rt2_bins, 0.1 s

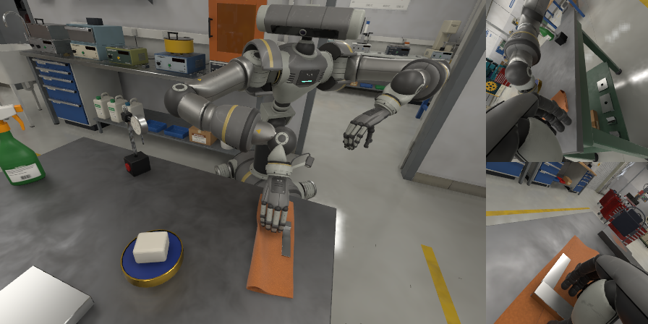R 622 -333 21, 1 0 -100, 86 -52 0, 40, tips 13 13 104, 18 65 105, 3 66 106, -10 66 102, -23 68 92. L 544 -29 151, 17 -5 -98, 25 97 -1, 48, tips 12 -9 105, 18 -70 105, 3 -70 106, -10 -70 102, -23 -72 92. Camera 953 -603 453, -76 37 -53, 40 91 6

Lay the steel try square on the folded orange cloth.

0 128 128 133 128 128 128 127 128 128 128 128 128 128 128 128 128 128 128 128 128 128 128 128 128 128 128 128 128 104 128 128 128 128 128 128 128 128 128 128 128 128 128 128 128
